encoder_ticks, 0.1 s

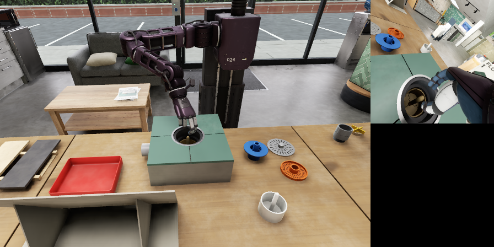R joints 85 81 -101 125 61 -44 32, 430 -257 130, 0 0 -100, 92 38 0, 35, tips 12 15 104, 20 63 105, 5 63 105, -8 34 55, -18 32 50. Torso joints 728. Base. Camera 1027 -313 567, -82 6 -57, 8 100 -1
3013,2971,903,3467,2741,1544,2415,35,12,15,104,20,63,105,5,63,105,-8,34,55,-18,32,50,728,0,0,2048

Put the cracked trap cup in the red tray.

3001,2967,899,3463,2725,1555,2424,26,14,23,103,19,59,104,5,59,104,-8,34,53,-18,33,48,728,0,0,2048
